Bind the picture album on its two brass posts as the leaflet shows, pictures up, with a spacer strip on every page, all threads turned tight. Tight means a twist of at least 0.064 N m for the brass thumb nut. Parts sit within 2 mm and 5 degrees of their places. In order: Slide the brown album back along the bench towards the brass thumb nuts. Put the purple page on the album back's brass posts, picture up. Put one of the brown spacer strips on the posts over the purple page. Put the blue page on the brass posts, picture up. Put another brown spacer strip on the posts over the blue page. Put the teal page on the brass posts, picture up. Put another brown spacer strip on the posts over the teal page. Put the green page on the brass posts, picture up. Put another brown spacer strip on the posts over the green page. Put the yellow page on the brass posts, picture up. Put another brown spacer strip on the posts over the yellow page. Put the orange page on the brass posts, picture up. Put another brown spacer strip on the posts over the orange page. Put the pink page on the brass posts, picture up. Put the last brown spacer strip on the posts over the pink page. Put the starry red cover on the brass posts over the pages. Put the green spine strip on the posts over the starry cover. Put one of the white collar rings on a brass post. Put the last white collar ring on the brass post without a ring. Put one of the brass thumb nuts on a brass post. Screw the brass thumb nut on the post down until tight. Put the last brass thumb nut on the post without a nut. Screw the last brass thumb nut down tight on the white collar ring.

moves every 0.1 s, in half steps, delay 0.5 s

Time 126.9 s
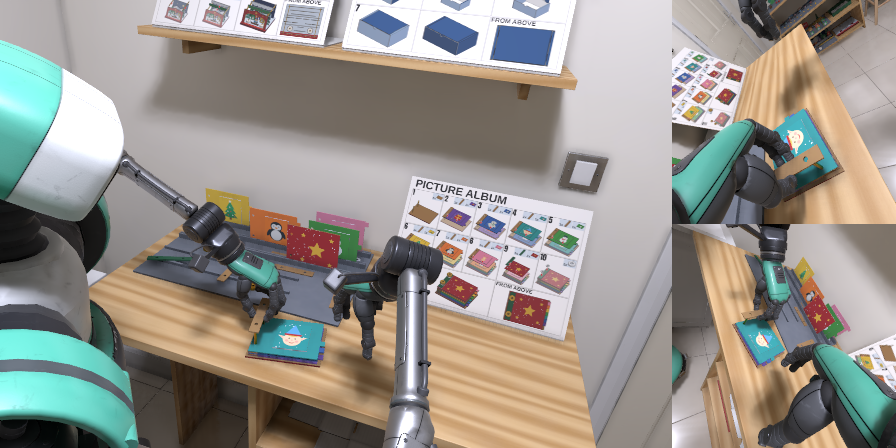C527 R516627404500600500460500592086t516496624i524597626m506597625r490541566l479539560e516605306 L471653440503600500400503506015t515469624i524439625m506438625r490458556l478458551e372572469

L501500498
L500502496500502500500
hold
hold
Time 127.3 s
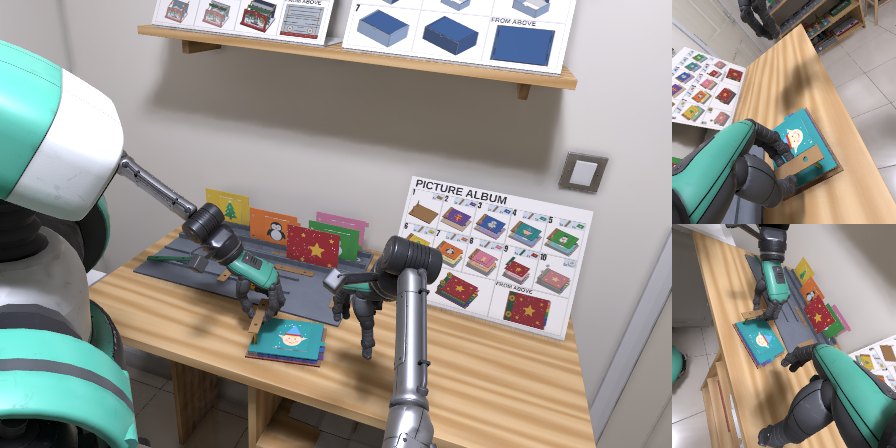C527 R516627404500600500460500592086t515496624i524597626m506597625r490541566l479539560e516606306 L471653440503600500400503506015t515469624i524439625m506438625r490458556l478458551e372572468

hold
L500502500498500499500
hold
L498504499
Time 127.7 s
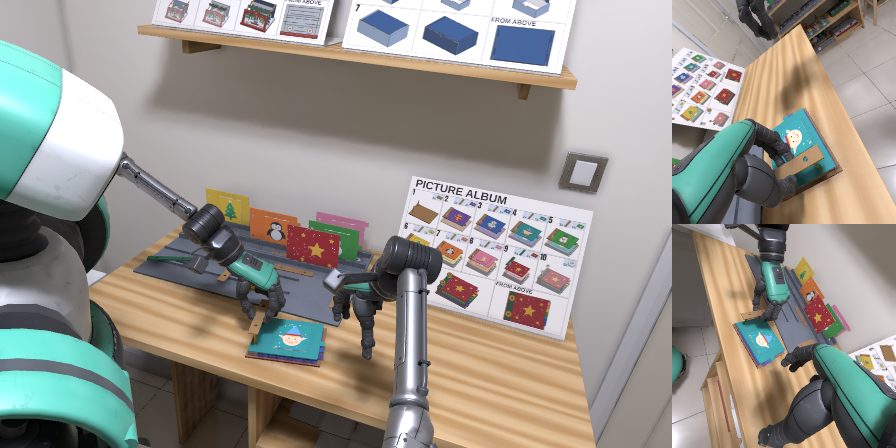C527 R516627404500600500460500592086t515496624i524597626m506597625r490541566l479539560e516606306 L471654440503600500400503506015t515469624i524439625m506438625r490458556l478458551e372573469

L499506497
L501510498
L500510500
hold
L500502500
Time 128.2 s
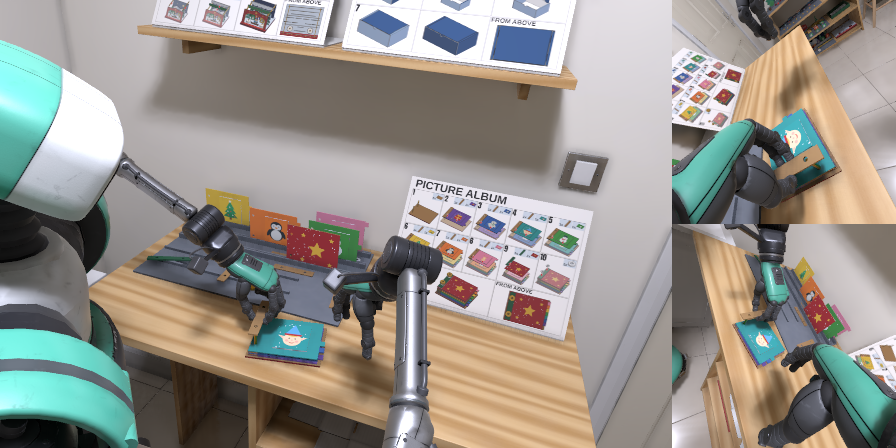C527 R516627404500600500460500592086t516496624i524597626m506597625r490541566l479539560e516606306 L471654440503600499400503506015t515469624i524439625m506438625r490458556l478458551e372573469

hold
hold
hold
L500506500
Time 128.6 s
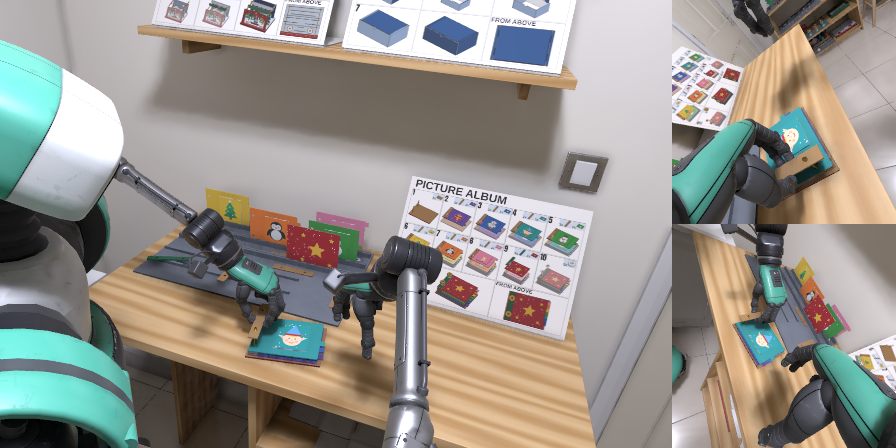C527 R516627404500600500460500592086t515496624i524597626m506597625r490541566l479539560e516606306 L471656440503600499400503506015t514469624i524439625m506438625r490458556l478458551e371576469

L500514500
L497526501
L497532501t501489497i499505499m500505499r500499500
L500526500t500495499i500504499
L500518500t501497500i500502500
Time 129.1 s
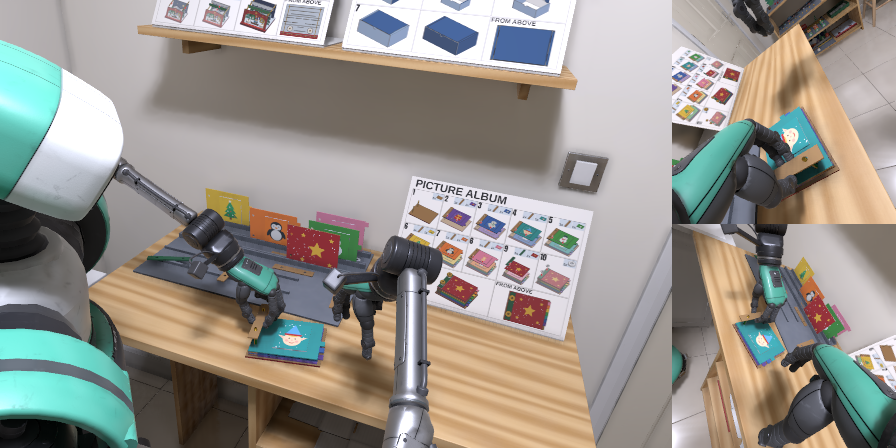C527 R516627404500600500460500592086t516496624i524597626m506597625r490541566l479539560e516606306 L471656440503600499400503506015t514469624i524439625m506438624r490458556l478458551e371576469

Lt500503501i500498501m500497501r500501502l500501501
Lt500513503i501489502m500489502r500501504l501502505
Lt499520503i502483502m500485502r500503507l501503506
Lt499519503i501483502m500488502r500502507l501502506
